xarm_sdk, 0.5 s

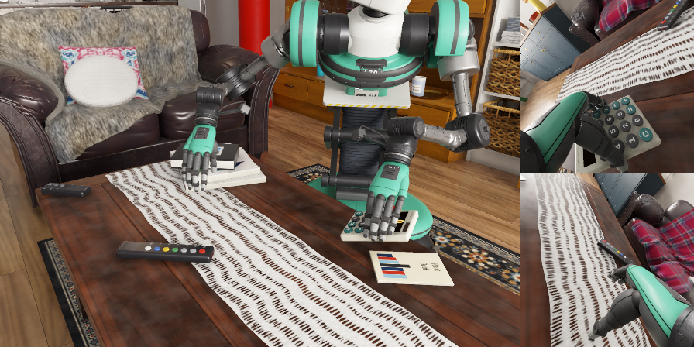R 520 -419 539, 0 0 -100, 100 0 0, 96, tips 15 -12 123, 21 106 124, 4 106 125, -13 107 122, -28 104 102. L 649 14 517, 1 -1 -100, -94 33 -1, 96, tips 16 19 120, 21 -103 125, 4 -103 126, -13 -104 122, -27 -96 106. Camera 1517 -83 990, -90 -17 -39, -19 98 -1
right.set_servo_cartesian([520.1, -419.1, 538.7, -179.7, 0.1, 90.1])
right.set_gripper_position(850)
right.move_thumb(14.9, -12.0, 123.1)
right.move_index(21.1, 105.7, 124.2)
right.move_middle(3.9, 106.2, 125.3)
right.move_ring(-12.5, 106.7, 121.6)
right.move_little(-28.2, 104.4, 102.2)
left.set_servo_cartesian([649.1, 14.3, 517.4, -179.4, -0.3, -109.1])
left.set_gripper_position(850)
left.move_thumb(16.1, 18.8, 119.5)
left.move_index(21.0, -102.7, 125.1)
left.move_middle(4.0, -103.5, 125.7)
left.move_ring(-12.6, -104.1, 122.1)
left.move_little(-27.5, -96.3, 106.3)

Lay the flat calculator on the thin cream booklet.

right.set_servo_cartesian([520.0, -419.0, 539.0, -179.7, 0.1, 90.1])
right.move_thumb(14.9, -11.9, 123.1)
left.set_servo_cartesian([705.6, 64.7, 511.7, -179.0, 0.0, -88.5])
left.set_gripper_position(811)
left.move_thumb(12.9, -2.1, 124.8)
left.move_index(21.0, -92.6, 127.1)
left.move_middle(5.0, -93.5, 125.7)
left.move_ring(-12.3, -100.3, 122.7)
left.move_little(-28.4, -96.0, 106.3)
